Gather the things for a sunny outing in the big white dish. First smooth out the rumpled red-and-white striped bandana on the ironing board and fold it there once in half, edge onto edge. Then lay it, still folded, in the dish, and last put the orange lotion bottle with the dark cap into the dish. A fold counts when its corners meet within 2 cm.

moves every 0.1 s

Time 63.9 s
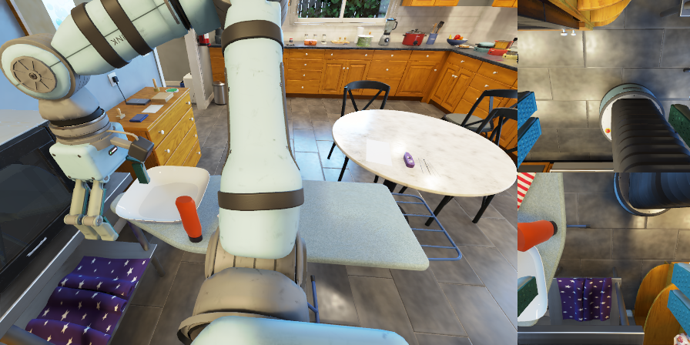C539 R440572316500600500492500400120e497496325 L363614186500600500508500600120e420575181

hold
R500500500500512500500
R500500500500531500500
R500500500500545500500
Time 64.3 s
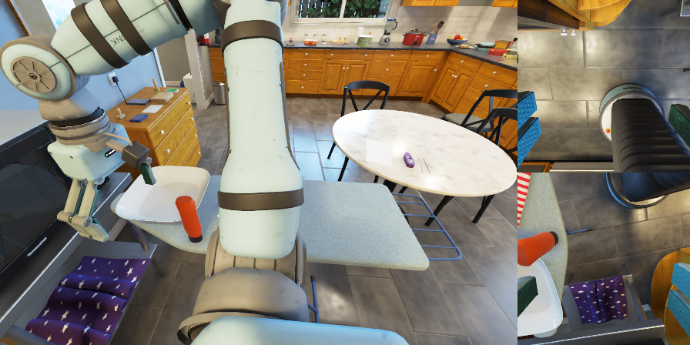C539 R440572316500600500465500406120e497496325 L363614186500600500508500600120e420575181

R500499500500548500500
R500499500500548500500
R501500500500549500500
R501500500500548500500
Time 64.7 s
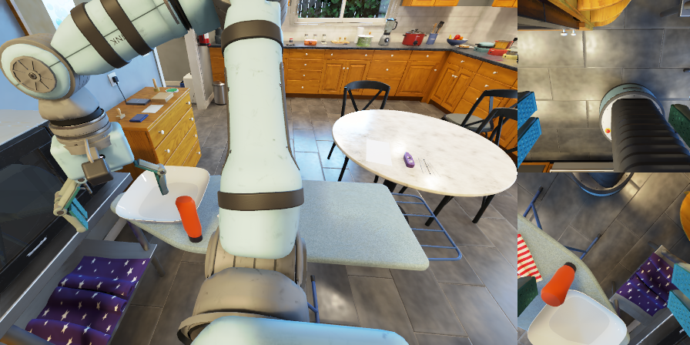C539 R440572316500600500413500451120e497496325 L363614186500600500508500600120e420575181

R501500500500548500500
R500500500500548500500
R500500499500548500500
R500500499500548500500
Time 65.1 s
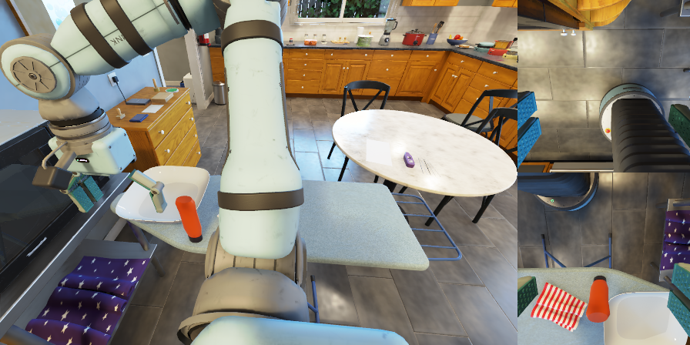C539 R440572316500600500402500519120e497496325 L363614186500600500508500600120e420575181

R500500500500548500500
R500500500500536500500
R500499500500517500500
hold
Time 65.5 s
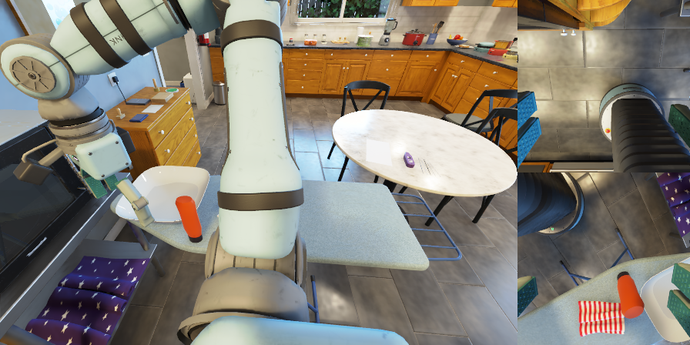C539 R440572316500600500418500558120e496496325 L363614186500600500508500600120e420575181

hold
hold
R501498500 L500497500
R501492500e501492501 L500491500e500492500
R500483500e500483500 L501483500e500483500
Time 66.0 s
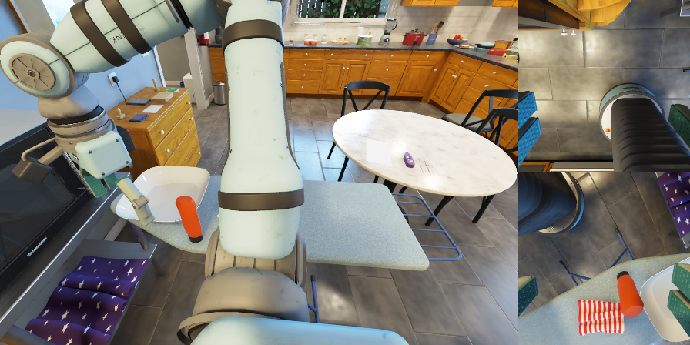C539 R440571316500600500418500557120e497496325 L363614186500600500508500600120e420575181

R500475500e500476499 L500475500e500476500
R501472499e501475498 L501473500e499475500
R501475499e501477499 L500475500e500476500
R500479500e500479500 L500478499e500478500
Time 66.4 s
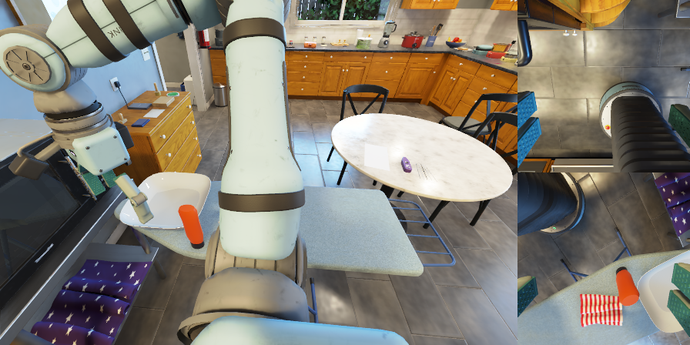C539 R440570316500600500418500557120e497496324 L363612186500600500508500600120e420574181

R500481500e499480501 L500481499e500480500
R499480500e500479501 L500480500e500480500
R500480500e500479501 L500480500e500479500
R500482500e499480502 L500482500e501481500
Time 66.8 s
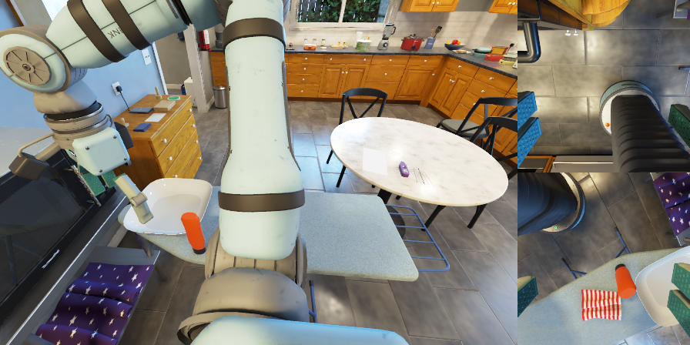C539 R440570316500600500418500557120e497496324 L363612186500600500508500600120e420574181

R500489500e498484504 L501489500e501486500
hold
L500500500
hold
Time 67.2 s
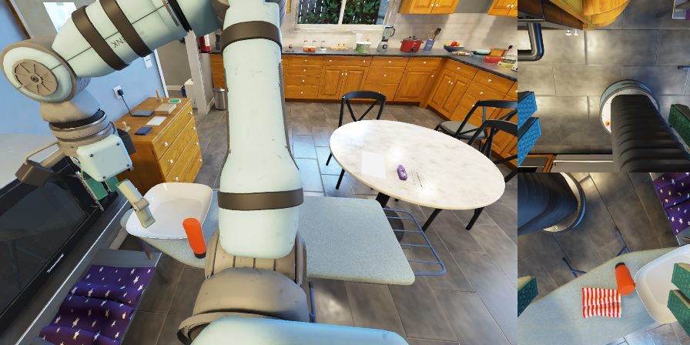C539 R440573316500600500418500557120e496497326 L363615186500600500508500600120e420576181

hold
hold
hold
R496498503499501502500
R487498512498504504500
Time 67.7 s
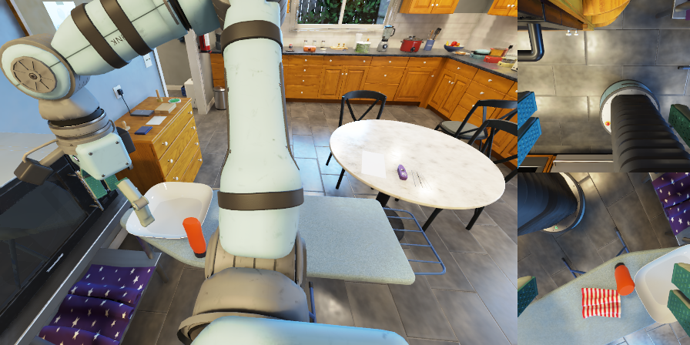C539 R439572316499600499418500557120e496497326 L363614186500600500508500600120e420575181

R477498523497507506500
R470501536496511508500
R466505551495515510500
R468512566494521510500
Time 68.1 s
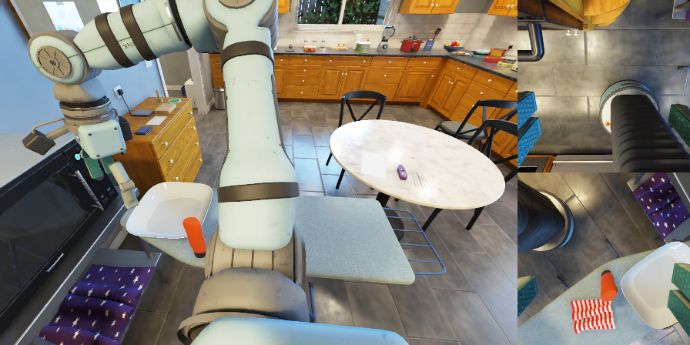C539 R428572330489599493427496569120e494506336 L363614186500600500508500600120e420575181

R476524582495527508500
R492539592496532505500
R513556599496536501500
R537572596496539495500
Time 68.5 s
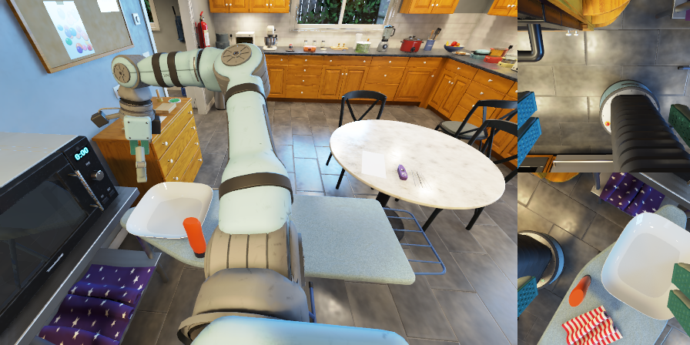C539 R424587366478597489463502593120e493529350 L363614186500600500508500600120e420575181

R562585587497540490500
R584592572497540485500e514565511
R598593551497538481500e515560505
R605584530497534478500e514551500
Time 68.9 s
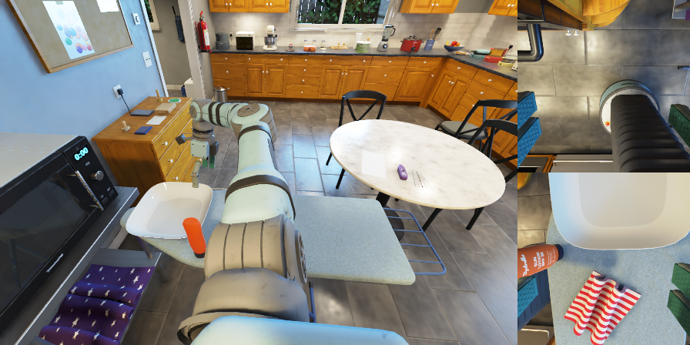C539 R455624395488599488518514597120e498556354 L363614185500600500508500600120e420575181

R599569511497528479500
R587554500497523481500
R569538495498517484500
R544523494499510488500
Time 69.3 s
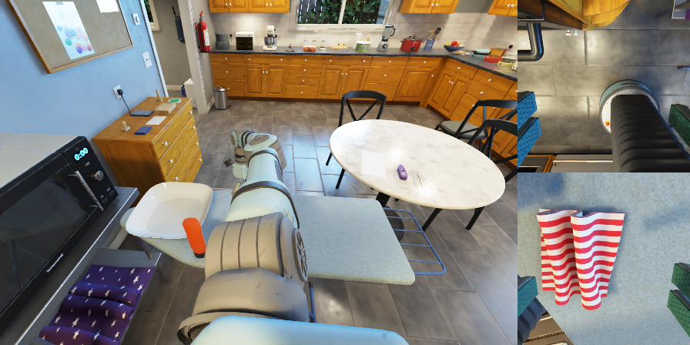C539 R490647397506598482552512584120e503571353 L363614185500600500508500600120e420575181

R521510496500504493500
R506502499
hold
hold
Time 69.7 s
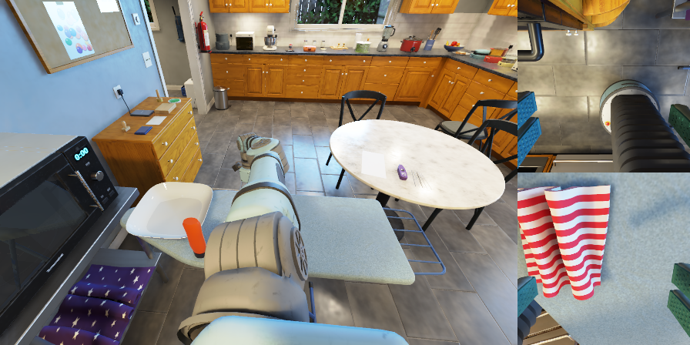C539 R496650396511598482556509582120e504573352 L363614185500600500508500600120e420575181

R500506499501500500474
R500512499502500501460
R500515499502500501460
R499514499502500501460
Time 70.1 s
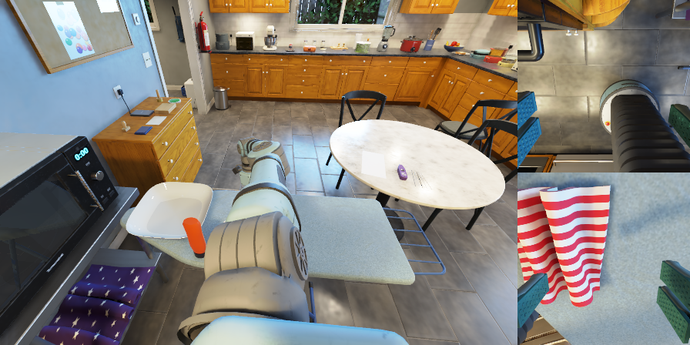C539 R496654396510598483556508582096e505575352 L363614186500600500508500600120e420575181

R499514498503501502460
R499515498503501502460
R499515498503500502460
R498517497503500503460
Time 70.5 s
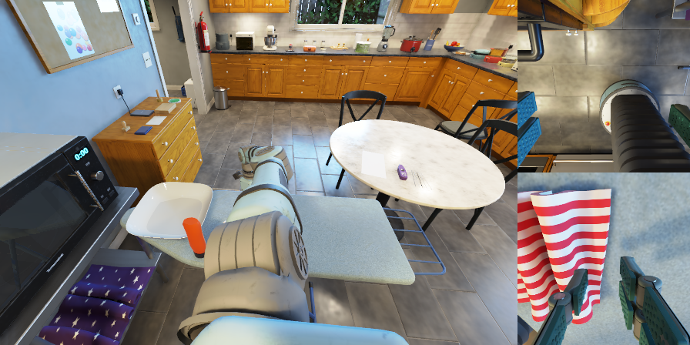C539 R495660395508599487556507582022e507577351 L363614186500600500508500600120e420575181

R498519495503500503478
R497521493504501503500
R496522492504502503500
R496521493504503504500
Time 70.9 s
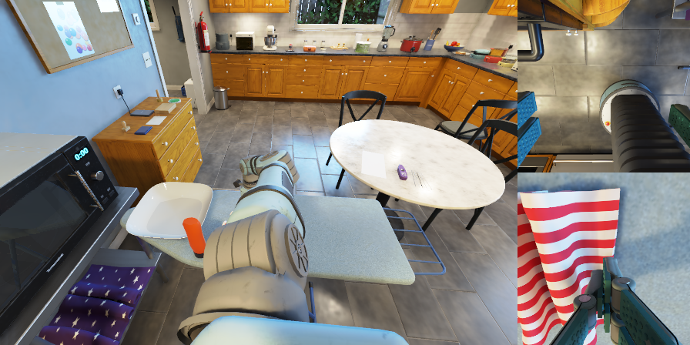C539 R494669392504600491557505582000e511579350 L363614185500600500508500600120e420575181

R497517496504503504500
R500512498503503503500
R500507500502502502500
hold
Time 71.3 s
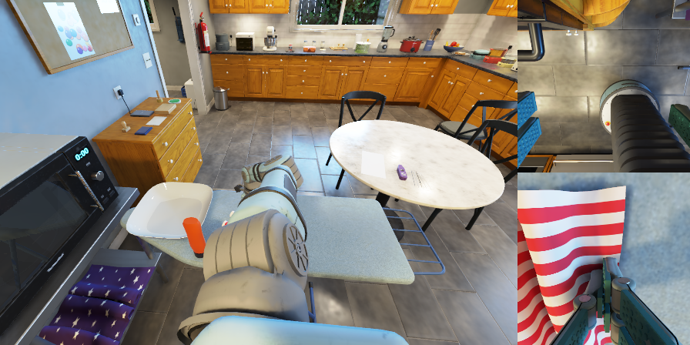C539 R493673392499600496560503580000e512581350 L363614186500600500508500600120e420575182

R500506500
hold
R502505501500501500500
R509503508502503499500
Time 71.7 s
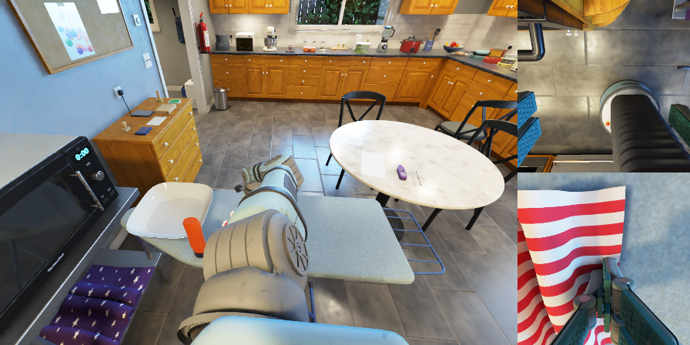C539 R493673392499600497560503580000e513581350 L363614186500600500508500600120e420575182

R517501516504506499500
R524500520505507499500
R528500518505508498500
R530501514505508498500
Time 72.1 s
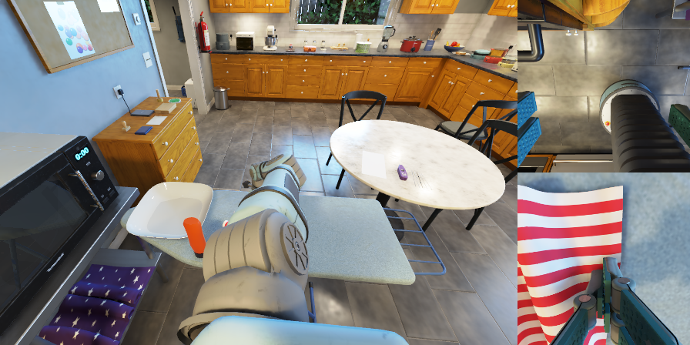C539 R502673398500600503567498574000e514581348 L363614186500600500508500600120e420575181

R530500510505508498500
R531500507504508497500
R532500506504508497500
R531501504503507497500
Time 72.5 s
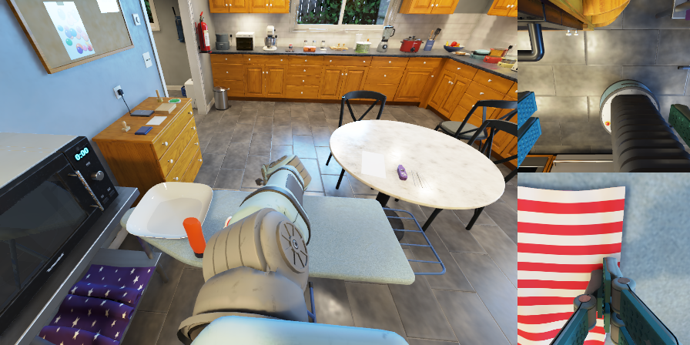C539 R514672402503600508575492565000e518580348 L363614186500600500508500600120e420575181

R531501503502507496500
R532500501502506496500
R531500499502505496500
R531500497502505496500
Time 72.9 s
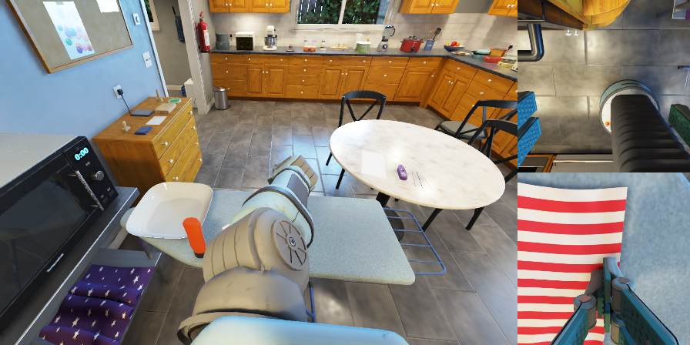C539 R526672402509599511580487558000e521580347 L363614186500600500508500600120e420575181

R531500497502505496500
R531500497501504495500
R527498497500504495510
R506487499496504496509
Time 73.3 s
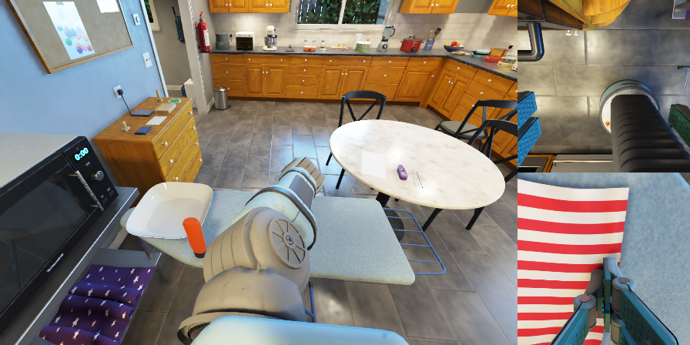C539 R538672401515598511583481553002e524581346 L363614186500600500508500600120e420575181

R482475501492504497514
R467471499490504497500
R462475494490503497514 L499501500
R460484487490503498500
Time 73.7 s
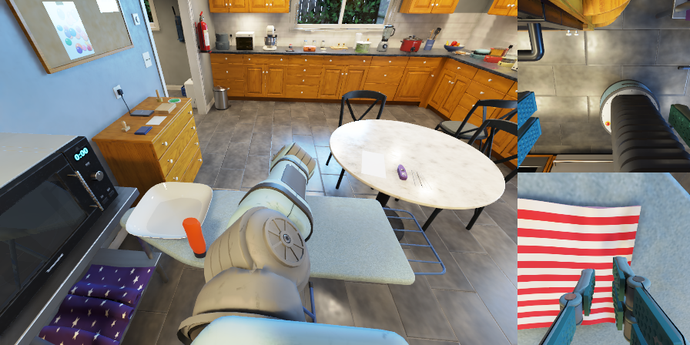C539 R529662400519598499585483550022e518573350 L363614185500600500508500600120e420575181

R457491481490503499507
R456496478491503500500
R457498477492502500507
R457500475493502500500
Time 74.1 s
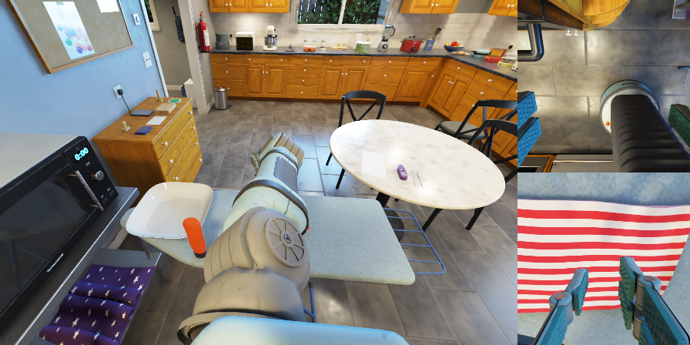C539 R511660392521597487587488548036e511569352 L363614186500600500508500600120e420575181

R457501473493501501508
R460503472495501502500
R462505471496501502509
R464508468497501502500
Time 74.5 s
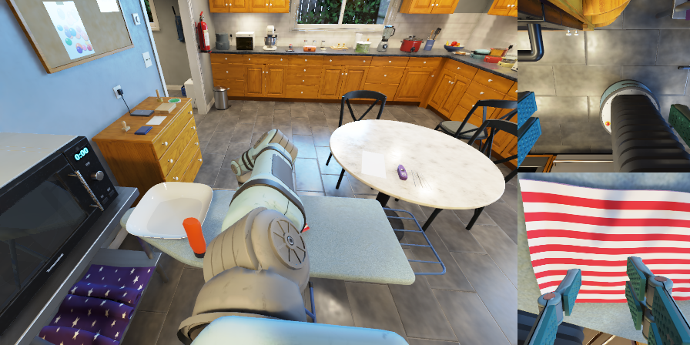C539 R495662381521596481587491548051e508568353 L363614186500600500508500600120e420575181

R467508469498500503500
R478506479499500503500
hold
hold
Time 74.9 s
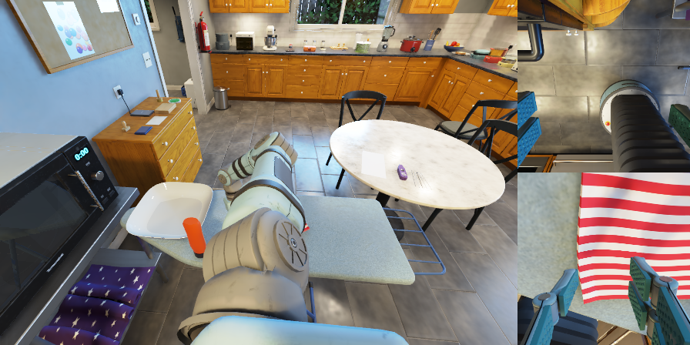C539 R487664373519596480587493548052e508569353 L363614186500600500508500600120e420575181

hold
R497504500501501502500
R494507500503501503500
R493509500504501503500
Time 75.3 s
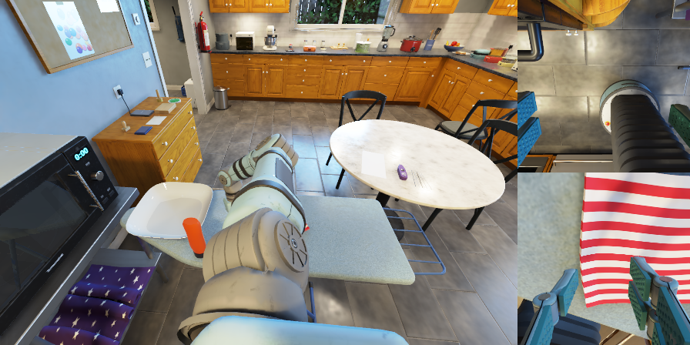C539 R485666373516597481588495547052e509570352 L363614186500600500508500600120e420575181

R493510500504502504500
R493510500504502504500
R493510501504502504500
R493509501505501503500
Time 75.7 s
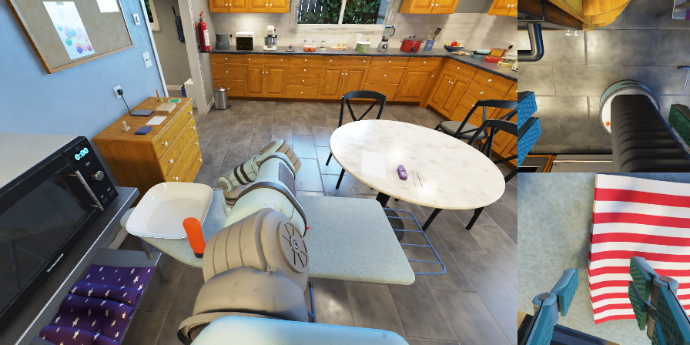C539 R483670373511598486589496545052e511574351 L363614186500600500508500600120e420575181

R494509501505501503492
R497505502
R501502502501501501485
R504501502
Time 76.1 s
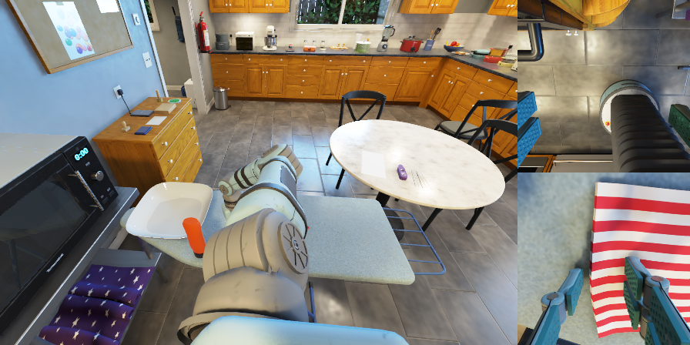C539 R481672374509599490590496543037e511575351 L363614186500600500508500600120e420575181

R504501502500500500490
R505501502
R504501502500500500490
R505501502
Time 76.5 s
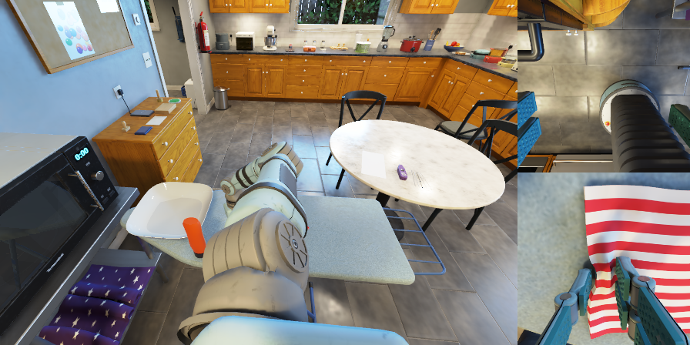C539 R483672375509599491590496543020e512574351 L363614186500600500508500600120e420575181

R504501501500500500490
R504501501
R504500502499500500494
R504500502499500500495
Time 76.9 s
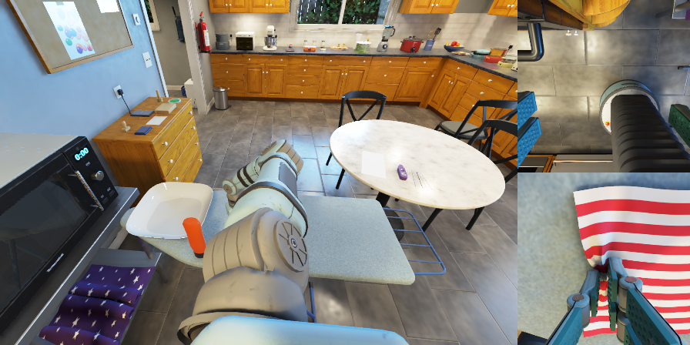C539 R485672375509599491590496543006e512573352 L363614186500600500508500600120e420575181

R504500501
hold
hold
hold
hold
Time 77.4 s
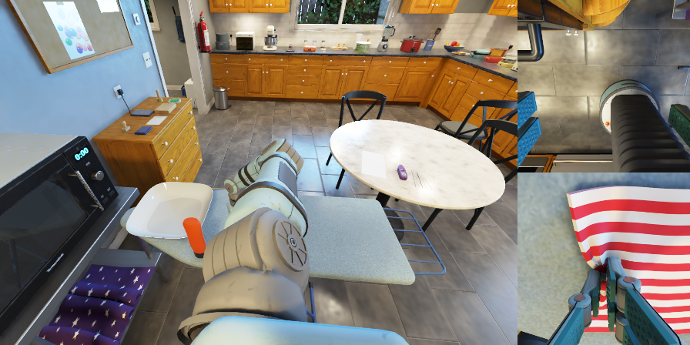C539 R486672375509599490590496543005e512573352 L363614186500600500508500600120e420575181

R507488504493500499500
R513475509487500498500
R517469511485500500500
R521472511487500501500
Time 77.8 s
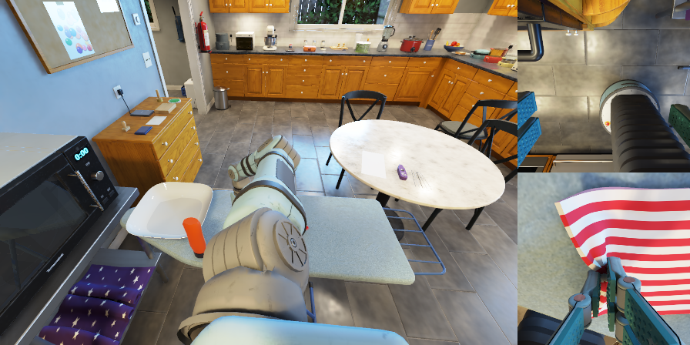C539 R490664378509597477590502543005e510570352 L363614186500600500508500600120e420575181

R526475512490499503500
R528480511493500504500
R531485513497500504500
R533490514500500503500
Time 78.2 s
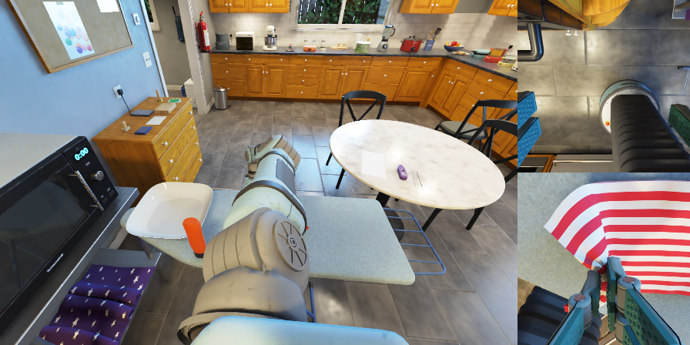C539 R501656384503594467590511542005e510571352 L363614186500600500508500600120e420575181

R534497514504500501500
R535503514507500499500
R533509515509500497500
R532514515510500495500
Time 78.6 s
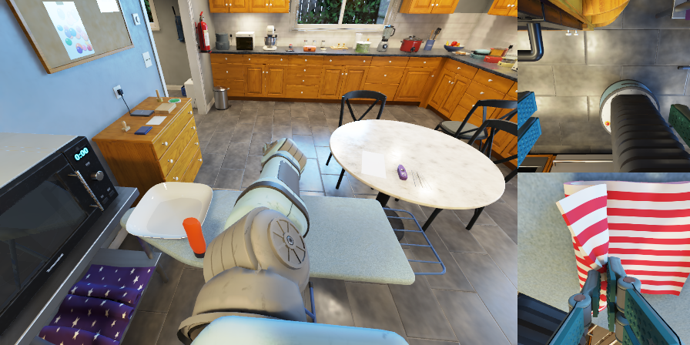C539 R514656390503597475590508543005e514573351 L363614186500600500508500600120e420575181

R530518513511500494500
R529521513511500493500
R524522512511499493500
R519521510510499493500
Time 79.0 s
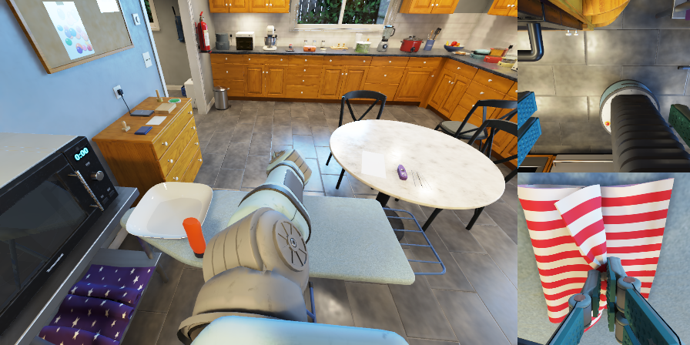C539 R526664394511599488590495543005e517578349 L363614186500600500508500600120e420575181

R511513507507499495500
hold
hold
hold
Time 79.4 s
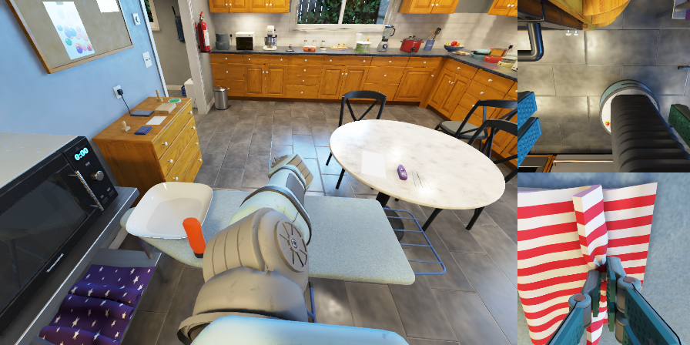C539 R529667396515599494589489543005e518580348 L363614186500600500508500600120e420575181

hold
hold
R502502503502500498500
R504503506504500497517
R503503505
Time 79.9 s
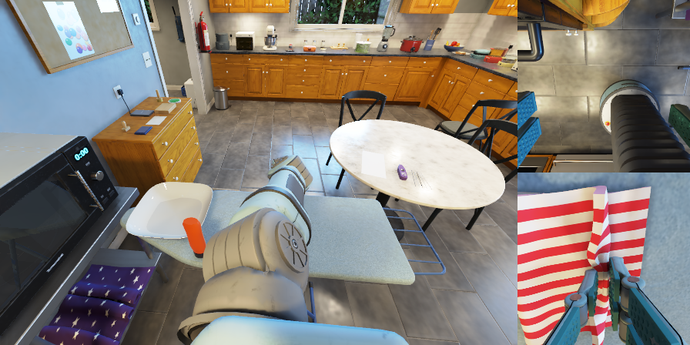C539 R530668398518598497589485543017e518581348 L363614186500600500508500600120e420575181

hold
R500500500501500500500
R501499500501500500517
R504498502
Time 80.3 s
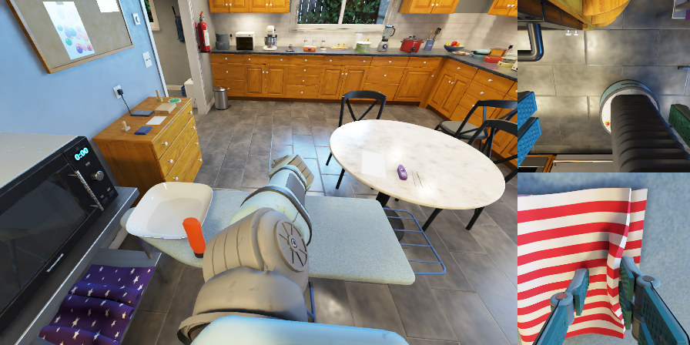C539 R530668398518598498589485543037e518580348 L363614186500600500508500600120e420575181

R507496503501500500525
R508495503
R508493503501500499513
R502484502498500499500
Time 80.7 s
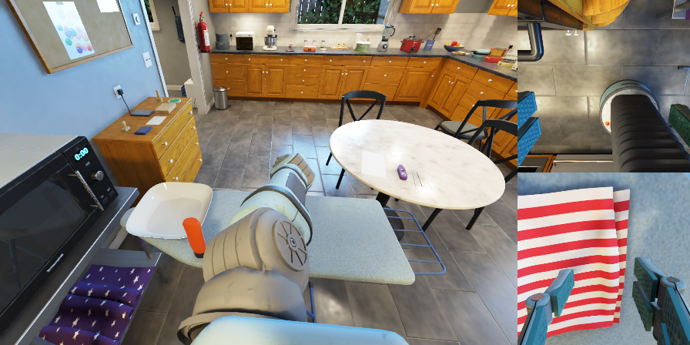C539 R533666399518598499589484543060e519580348 L363614186500600500508500600120e420575181

R494476499494501499500
R482481492492501500500
R472492486492501501500
R467501482493501502500
